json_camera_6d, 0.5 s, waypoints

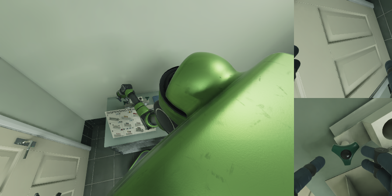R -239 34 1014, 0 57 82, 98 17 -12, 55, tips 0 -36 145, 12 35 146, -12 36 147. L -571 598 570, -65 18 74, 65 63 42, 126, tips 0 75 145, 12 -74 147, -12 -74 147. Base. Head -52 55. Camera 994, 0 -57 -82
{"right": {"position": [-0.239, 0.034, 1.014], "rotation": [0.212, -0.804, 0.556, 0.977, 0.173, -0.123], "gripper": 0.055, "thumb": [0.000, -0.036, 0.145], "index": [0.012, 0.035, 0.146], "middle": [-0.012, 0.036, 0.147]}, "left": {"position": [-0.571, 0.598, 0.570], "rotation": [0.389, -0.755, 0.528, 0.649, 0.632, 0.424], "gripper": 0.126, "thumb": [0.000, 0.075, 0.145], "index": [0.012, -0.074, 0.147], "middle": [-0.012, -0.074, 0.147]}, "base": [0.000, 0.000, 0.000], "head": [-0.909, 0.959]}

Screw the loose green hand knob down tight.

{"right": {"position": [-0.239, 0.036, 1.012], "rotation": [-0.404, -0.747, 0.528, 0.915, -0.331, 0.232], "gripper": 0.055, "thumb": [0.000, -0.037, 0.145], "index": [0.012, 0.035, 0.146], "middle": [-0.012, 0.036, 0.147]}, "left": {"position": [-0.571, 0.598, 0.570], "rotation": [0.389, -0.754, 0.529, 0.649, 0.632, 0.423], "gripper": 0.126, "thumb": [0.000, 0.075, 0.145], "index": [0.012, -0.074, 0.147], "middle": [-0.012, -0.074, 0.147]}, "base": [0.000, 0.000, 0.000], "head": [-0.907, 0.959]}
